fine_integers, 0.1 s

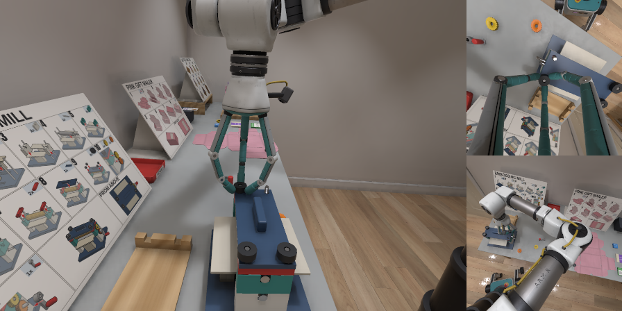R 467 -240 137, 0 0 -100, 42 91 0, 21, tips 0 -16 199, 15 9 199, -14 9 200. Base. Camera 633 127 364, -34 -86 -38, -93 35 5
46696,-24030,13672,6715,30677,38,2096,0,-1648,19913,1472,902,19898,-1423,911,19953,0,0,0

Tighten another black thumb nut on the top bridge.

46775,-24034,13647,-2002,31355,59,2310,0,-1848,19913,1497,954,19886,-1523,1011,19953,-2,16,-2
